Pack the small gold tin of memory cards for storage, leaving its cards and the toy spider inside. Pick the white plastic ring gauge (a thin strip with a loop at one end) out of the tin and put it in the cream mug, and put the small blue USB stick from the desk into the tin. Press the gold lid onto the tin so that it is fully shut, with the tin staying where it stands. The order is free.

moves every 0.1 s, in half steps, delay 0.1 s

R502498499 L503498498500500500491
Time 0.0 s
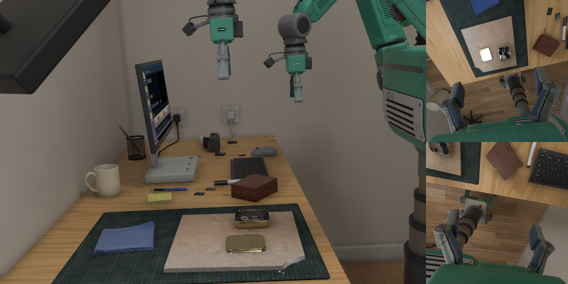C511 R561537587500600500507500600116e624440624 L507513514500600500507500600116e585453479

L506510499500498500500
L511530503500494500472
L518558508500488500500
L525584511500484500469
L529600513501482502500
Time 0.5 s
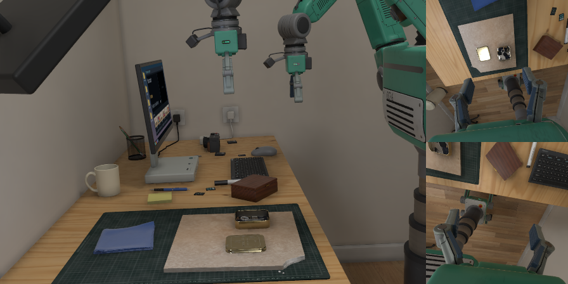C511 R561538587500600500507500600116e624440625 L511527516500600500498500600069e586453481

L530604515501480502474
L531604514500480500500
L531602514500480500474
L530604512500480500500e478524522
L529604513501480502480e468528509
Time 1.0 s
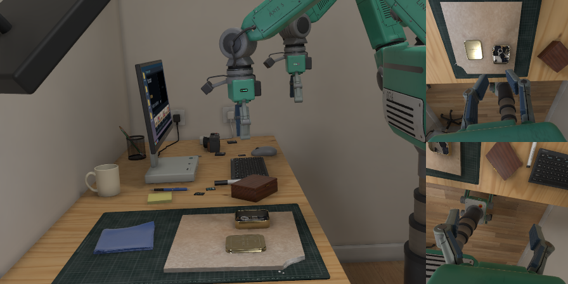C511 R561538587500600500507500600116e624440625 L517553520500600500481500598029e584456488

R502496496 L528604512501482502500e462534511
L524604509500484500500e462540518
L517604506500488500500e452548512
L509604504e449554512
L505588501
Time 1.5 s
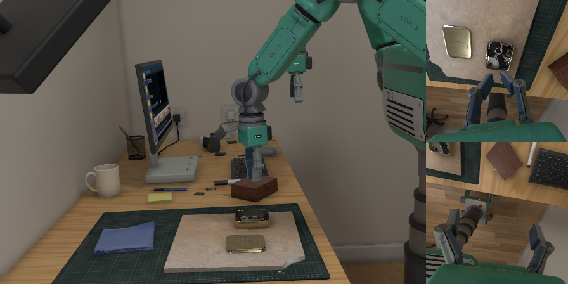C511 R561537587500600500507500600116e624440624 L522582523500600500469501595016e573467491

L503562498
L503532498
hold
L502500499
hold
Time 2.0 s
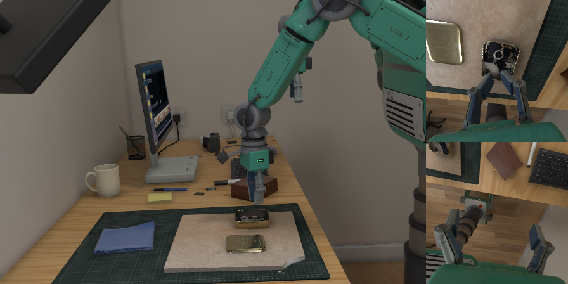C511 R561537587500600500507500600116e624440624 L522591523500600500469500595016e569472493

L501496497
hold
hold
L502494496
hold
L502494496
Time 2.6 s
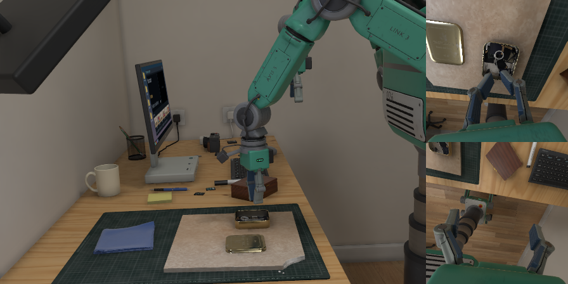C511 R561537587500600500507500600116e624440624 L522591522500600500469500595016e570472493

hold
hold
L502500499500500500503
L502518499500500500503
L499536498500500500496
L499540498
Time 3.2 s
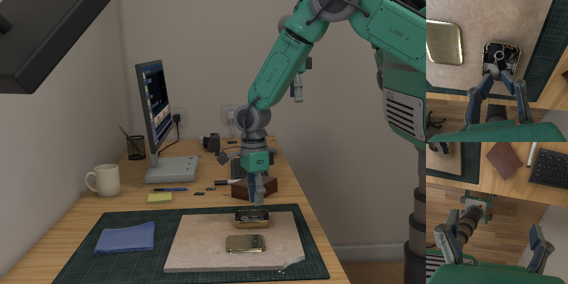C511 R561537587500600500507500600116e624440624 L522595522500600500469500595019e568474494

L499536498
L501528497
L501522497503502501500e483522491
L502518499e483520487
L503516498500500500500e485518490
